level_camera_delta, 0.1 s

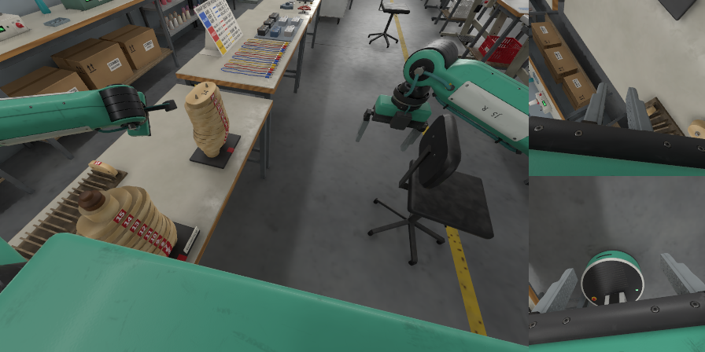R 326 398 422, -1 100 0, 95 0 -30, 110. L -375 410 529, -32 69 65, 6 70 -71, 26. Base. Camera 1452, 0 80 60, 100 0 0

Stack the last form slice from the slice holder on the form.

R500500500 L450526499484510494500 B500500500
